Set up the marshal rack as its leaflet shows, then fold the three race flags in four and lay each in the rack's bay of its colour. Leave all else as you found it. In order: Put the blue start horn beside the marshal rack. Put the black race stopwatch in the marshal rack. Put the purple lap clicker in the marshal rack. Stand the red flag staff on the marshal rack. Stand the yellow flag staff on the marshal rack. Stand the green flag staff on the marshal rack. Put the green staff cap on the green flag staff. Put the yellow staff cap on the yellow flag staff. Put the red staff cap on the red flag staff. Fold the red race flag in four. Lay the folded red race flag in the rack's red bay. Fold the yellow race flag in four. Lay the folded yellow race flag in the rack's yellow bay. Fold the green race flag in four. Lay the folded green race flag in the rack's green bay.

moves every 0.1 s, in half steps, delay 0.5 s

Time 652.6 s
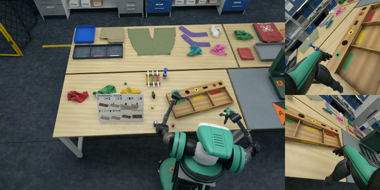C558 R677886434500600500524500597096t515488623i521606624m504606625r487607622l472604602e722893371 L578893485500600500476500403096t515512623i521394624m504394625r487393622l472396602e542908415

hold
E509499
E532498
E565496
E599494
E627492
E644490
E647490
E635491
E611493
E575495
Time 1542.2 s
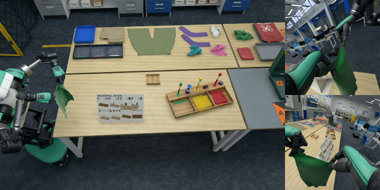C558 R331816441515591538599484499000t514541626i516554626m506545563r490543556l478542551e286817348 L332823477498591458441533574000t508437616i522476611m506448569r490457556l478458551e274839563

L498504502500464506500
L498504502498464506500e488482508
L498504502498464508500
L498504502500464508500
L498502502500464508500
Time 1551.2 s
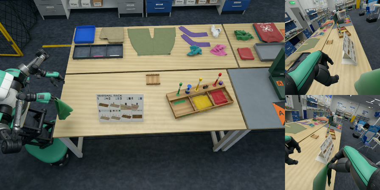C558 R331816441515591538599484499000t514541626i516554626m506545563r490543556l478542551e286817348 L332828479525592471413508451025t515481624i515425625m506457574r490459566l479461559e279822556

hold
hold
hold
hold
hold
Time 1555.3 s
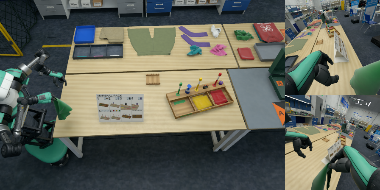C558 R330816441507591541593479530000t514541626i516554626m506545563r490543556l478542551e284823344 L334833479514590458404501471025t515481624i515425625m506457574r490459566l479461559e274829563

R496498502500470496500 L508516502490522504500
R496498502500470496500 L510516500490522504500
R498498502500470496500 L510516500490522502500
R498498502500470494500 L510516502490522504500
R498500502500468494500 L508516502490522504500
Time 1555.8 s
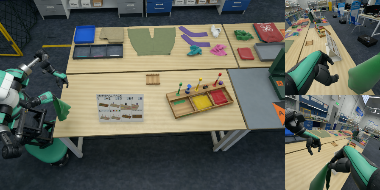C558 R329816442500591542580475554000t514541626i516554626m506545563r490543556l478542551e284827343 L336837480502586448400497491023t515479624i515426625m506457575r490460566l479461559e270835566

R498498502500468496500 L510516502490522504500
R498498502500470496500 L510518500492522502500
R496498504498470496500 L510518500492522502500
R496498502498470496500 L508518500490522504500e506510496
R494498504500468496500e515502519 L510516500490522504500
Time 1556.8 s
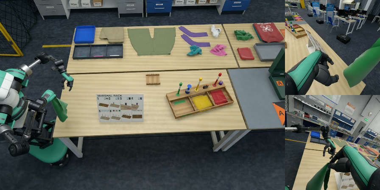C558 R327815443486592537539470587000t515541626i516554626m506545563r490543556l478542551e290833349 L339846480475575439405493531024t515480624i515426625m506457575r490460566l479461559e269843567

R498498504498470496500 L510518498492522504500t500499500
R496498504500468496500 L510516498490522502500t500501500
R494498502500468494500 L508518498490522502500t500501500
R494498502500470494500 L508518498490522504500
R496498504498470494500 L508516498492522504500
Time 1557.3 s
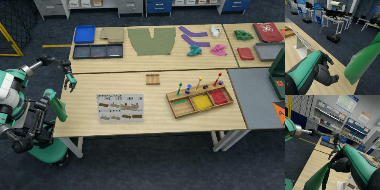C558 R326815443481592533512469594000t515541626i516554626m506545563r490543556l478542551e295833355 L341849480461569439413494549024t515480624i515426625m506457575r490460566l479461559e273847564

R496498504498470496500 L508516500492522504500
R496496504498468496500 L506516500492522504500
R496496504500468496500 L508518498490522504500t500495500i500504500m500500499r500499499
R496498504500472496500 L508516498490520502500t500499500i500501500r500499500
R498500502500482496500e503488516 L504512498494512502500
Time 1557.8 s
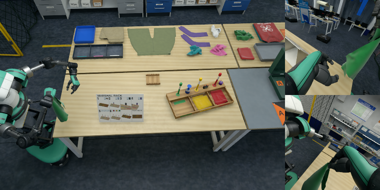C558 R325815444477593527485469594000t515541626i516554626m506545563r490543556l478542551e299833363 L343854480447563443425496566024t515480624i515426625m506457575r490460566l479461559e279852558

Lt500502500r500500501
hold
hold
hold
hold
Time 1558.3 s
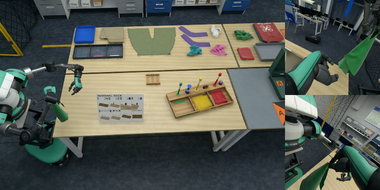C558 R324814445474594520460470587000t515541626i516554626m506545563r490543556l478542551e303831373 L345858480436557449438500578021t515478624i515428625m506457574r490459566l479461559e285855550

hold
hold
R498498500
hold
hold
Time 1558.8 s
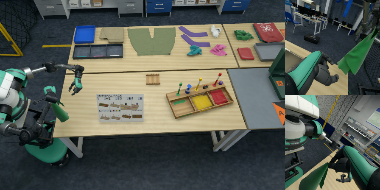C558 R324814445475595520459471586000t515541626i516553626m506545563r490543556l478542551e303830373 L345858480435557449438500579023t515479624i515427625m506457574r490460566l479461559e286855549

hold
hold
hold
hold
hold
hold
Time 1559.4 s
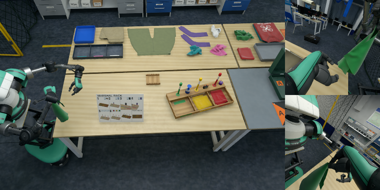C558 R324814445475595520459471586000t515541626i516553626m506545563r490543556l478542551e303829373 L345858480435557449438500579023t515479624i515427625m506457574r490460566l479461559e286855549

hold
hold
hold
hold
hold
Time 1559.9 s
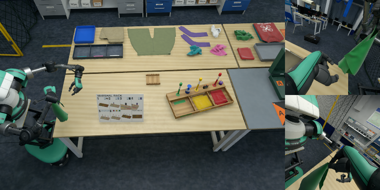C558 R324814445475595520459471586000t515541626i516553626m506545563r490543556l478542551e303829373 L345858480435557449438500579023t515479624i515427625m506457574r490460566l479461559e286855549

hold
hold
hold
hold
hold
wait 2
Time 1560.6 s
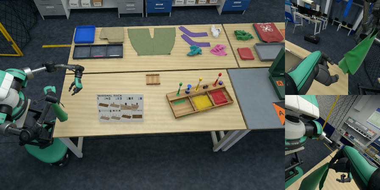C558 R324814445475595520459471586000t515541626i516553626m506545563r490543556l478542551e303829373 L345858480435557449438500579023t515479624i515427625m506457574r490460566l479461559e286855549

hold
hold
hold
R490500508500496498500 L494498492500508502500
R481500513502492496500 L491498484498514504500t500499500
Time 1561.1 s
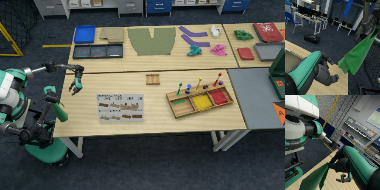C558 R324814445475595520459471586000t515541626i516553626m506545563r490543556l478542551e303829373 L345858480435557449438500579023t515479624i515427625m506457574r490460566l479461559e286855549

R479500517504488496500 L487496479496518506500t501500500
R479500517504488496500 L487496479496516506500t501500500
R479500519502490494500 L485498479498516506500t500501500
R477500519502490494500 L485500481498516506500t499500500
R477500517504490496500 L485500479496518506500t500495499i500504499r500500499
R479500517504488496500 L485498479496518506500t500499500i500501500r500501500
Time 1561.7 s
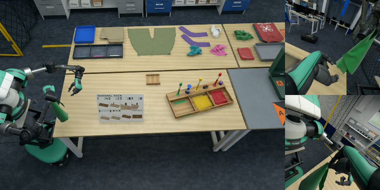C558 R322814446476595520455471585000t515541626i516553626m506545563r490543556l478542551e303830374 L344858478431555453443500582022t515479624i515427625m506457574r490460566l479461559e287854547

R481498517504488496500 L485498477496518506500t500496500i500503500r500500499
R479498515504490496500 L487498479498516506500t500502501i500498501r500500501
R481498513502492496500 L487500479498514506500t500502500
R488498510 L487498479498512506500
R492498506502496498500 L487500479498510506500
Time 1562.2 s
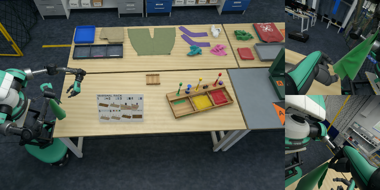C558 R317814451478595520446470579000t515541626i516553626m506545563r490543556l478542551e304831376 L340858474422550462456500590020t515477624i515429625m506457574r490460566l479461559e291855541

R492500504502496498500 L489500482500510506500
R492500504502496498500 L489500480500510506500r500500499
R492498506502496498500 L487498479498510506500
R490498506502496500500 L487500481498510506500
R490500506500496500500 L487500481498510506500
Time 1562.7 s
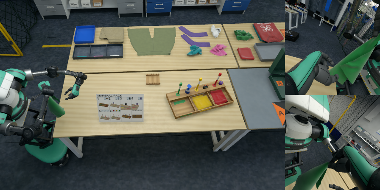C558 R313814454479596521440471574000t515541626i516553626m506545563r490543556l478542551e304831379 L336857469415545471468500595022t515479624i515427626m506457574r490460567l479461559e294855535

R492500506500496498500 L487500481498510506500
R494500506500496498500 L487500481498508506500e506500490
R494498504 L492500488500506504500
hold
hold
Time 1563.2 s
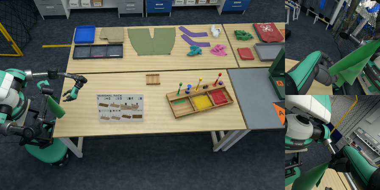C558 R311814456479595522437470572000t515541626i516553626m506545563r490543556l478542551e305832380 L333857464411540478476500597022t515479624i515427626m506457574r490460566l479461559e296856530

R500500500
L498500500
hold
hold
hold
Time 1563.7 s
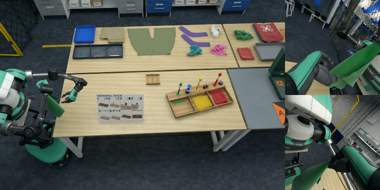C558 R310814457480596521435471570000t515541626i516553626m506545563r490543556l478542551e305832381 L331857461409537483482500598022t515479624i515427626m506457574r490460566l479461559e297856527

hold
hold
hold
hold
hold
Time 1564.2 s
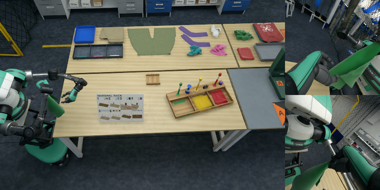C558 R310814457480596521435471570000t515541626i516553626m506545563r490543556l478542551e305832381 L331857461409537483482500598022t515479624i515427626m506457574r490460566l479461559e297856527

hold
hold
hold
hold
hold
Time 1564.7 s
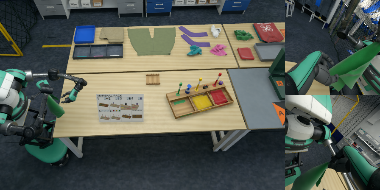C558 R310814457480596521435471570000t515541626i516553626m506545563r490543556l478542551e305832381 L331857461409537483482500598022t515479624i515427626m506457574r490460566l479461559e297856527

hold
hold
hold
hold
hold
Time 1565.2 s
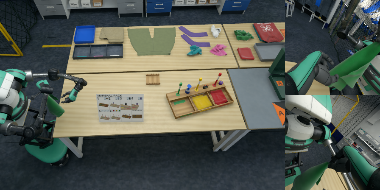C558 R310814457480596521435471570000t515541626i516553626m506545563r490543556l478542551e305832381 L331857461409537483482500598022t515479624i515427626m506457574r490460566l479461559e297856527

hold
hold
hold
hold
hold
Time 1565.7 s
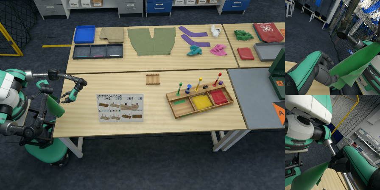C558 R310814457480596521435471570000t515541626i516553626m506545563r490543556l478542551e305832381 L331857461409537483482500598022t515479624i515427626m506457574r490460566l479461559e297856527

hold
hold
hold
hold
hold
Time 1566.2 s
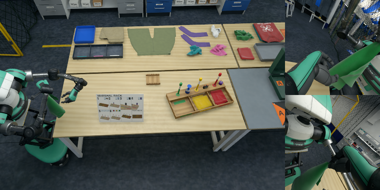C558 R310814457480596521435471570000t515541626i516553626m506545563r490543556l478542551e305832381 L331857461409537483482500598022t515479624i515427626m506457574r490460566l479461559e297856527

hold
hold
hold
hold
hold
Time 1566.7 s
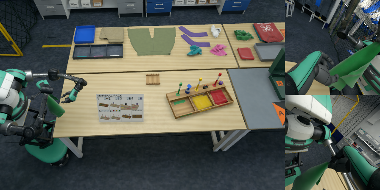C558 R310814457480596521435471570000t515541626i516553626m506545563r490543556l478542551e305832381 L331857461409537483482500598022t515479624i515427626m506457574r490460566l479461559e297856527

hold
hold
hold
hold
hold
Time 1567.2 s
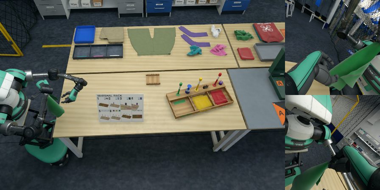C558 R310814457480596521435471570000t515541626i516553626m506545563r490543556l478542551e305832381 L331857461409537483482500598022t515479624i515427626m506457574r490460566l479461559e297856527

hold
hold
hold
hold
hold
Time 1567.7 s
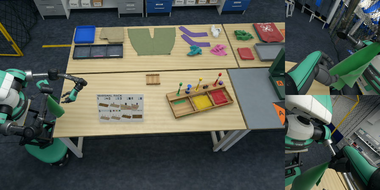C558 R310814457480596521435471570000t515541626i516553626m506545563r490543556l478542551e305832381 L331857461409537483482500598022t515479624i515427626m506457574r490460566l479461559e297856527

hold
hold
hold
hold
hold
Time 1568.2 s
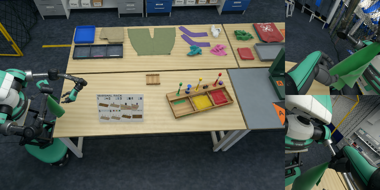C558 R310814457480596521435471570000t515541626i516553626m506545563r490543556l478542551e305832381 L331857461409537483482500598022t515479624i515427626m506457574r490460566l479461559e297856527

hold
hold
hold
hold
L490502506500502504500i500501499
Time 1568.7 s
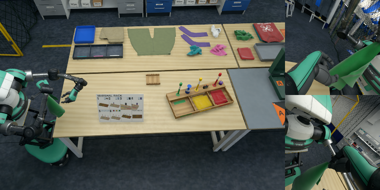C558 R310814457480596521435471570000t515541626i516553626m506545563r490543556l478542551e305832381 L331857461409537483482500598022t515479624i515427626m506457574r490460566l479461559e297856527

L481506513500506508500t500496500i500506499
L475508517498508510500t500499500i500502500
L475506515498508510500t500496500i500504500
L475506513498508510500t500500501i500499500
L475508513500508508500t500495499i500505499
L476508507500506506500t500501500i500499500
L476506501
L476504499
L476506499
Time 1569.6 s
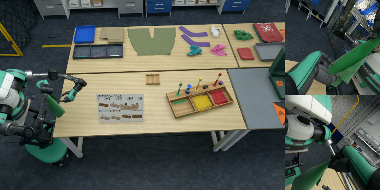C558 R310814457480596521435471570000t515541626i516553626m506545563r490543556l478542551e305832381 L326858464406531487486500599018t515477624i515430625m506457574r490460566l479461559e295859529

L476506499
L478506497
L486504499
L494500500
hold
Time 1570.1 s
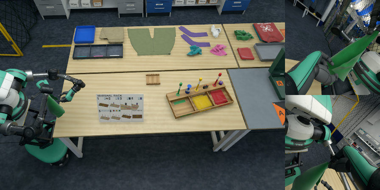C558 R310814457480596521435471570000t515541626i516553626m506545563r490543556l478542551e305832381 L320860466404527491490500600018t515476624i516431625m506457574r490460566l479461559e292863533

hold
hold
hold
hold
hold
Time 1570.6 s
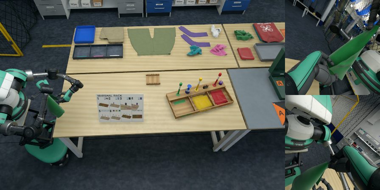C558 R310814457480596521435471570000t515541626i516553626m506545563r490543556l478542551e305832381 L316861466404527491490500600018t515477624i516430625m506457574r490460566l479461559e290865536

L500502498t500497500i499502500
L502504496t500493500i500506500
Lt500495500
Lt500495499r500500499l500500499
Lt500499500i500501500r500500501l500500501
Lt500497500i500504500l500500501
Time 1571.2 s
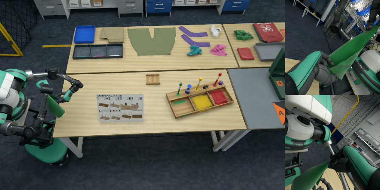C558 R310814457480596521435471570000t515541626i516553626m506545563r490543556l478542551e305832381 L316861466404527490490500600018t515476624i516430625m506457574r490460566l479461559e290865536

Lr500500501l500500501
Lt500497500
Li500502499r500500499l500500499
Lt500493498i501506498m500500498r500500497l500500498
Lt500501500i500499500m500500501r500500499l501500500
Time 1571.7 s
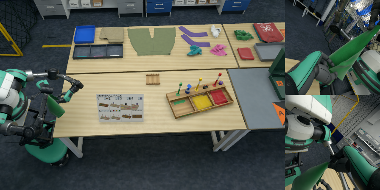C558 R310814457480596521435471570000t515541626i516553626m506545563r490543556l478542551e305832381 L316862465404527491490500600009t515470624i516436625m506457574r490460566l479461560e290865535

Lt500498499i500502500m500499500l501500500
Lt500495499i500505499m500500498r500499498l500500498
Lt501493498i501507498r500500497l500500497
Li501506498m500500497r500500497
Lt499502502i499497502m500500503r500500503l500500502
Lt499501502i499498502
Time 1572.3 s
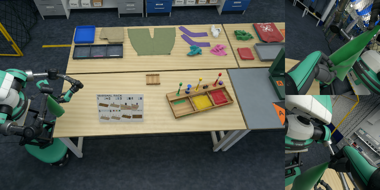C558 R310814457480596521435471570000t515541626i516553626m506545563r490543556l478542551e305832381 L316862465404527490490500600000t515464623i516443624m506457573r490460565l479461559e290865535

hold
Lt500497501i500503501r500500501
Lt500495500i500504500
Lt500495500i501506499
Lt500495498i501506498
